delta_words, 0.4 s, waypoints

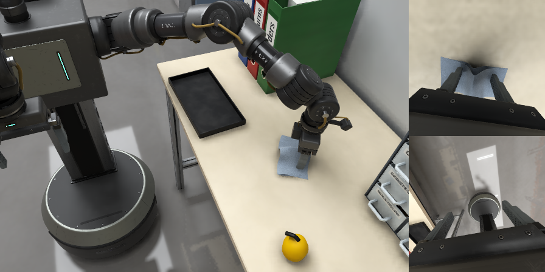R -342 519 414, 0 100 0, -94 0 -34, 110. L 282 749 590, 0 100 0, -26 0 -97, 65. Camera 769, 0 75 66, 100 0 0

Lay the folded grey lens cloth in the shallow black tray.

L right 0 close 20
